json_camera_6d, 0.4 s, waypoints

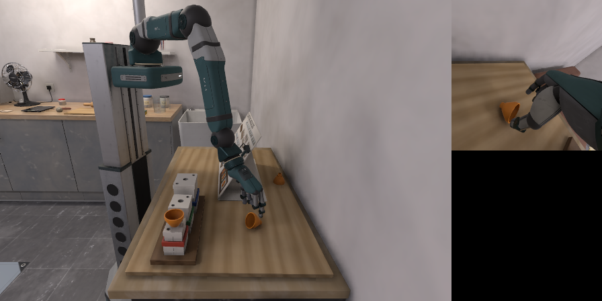R 85 178 754, 10 90 42, 54 31 -78, 44, tips 15 7 124, 15 87 126, 7 44 74. Base. Camera 528, 2 -93 -36
{"arm": {"position": [0.085, 0.178, 0.754], "rotation": [0.837, -0.305, 0.455, 0.539, 0.308, -0.784], "gripper": 0.044, "thumb": [0.015, 0.007, 0.124], "index": [0.015, 0.087, 0.126], "middle": [0.007, 0.044, 0.074]}, "base": [0.000, 0.000, 0.000]}

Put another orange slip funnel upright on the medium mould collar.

{"arm": {"position": [0.082, 0.183, 0.758], "rotation": [0.886, -0.354, 0.298, 0.417, 0.330, -0.847], "gripper": 0.044, "thumb": [0.015, 0.006, 0.124], "index": [0.015, 0.087, 0.126], "middle": [0.007, 0.044, 0.074]}, "base": [0.000, 0.000, 0.000]}
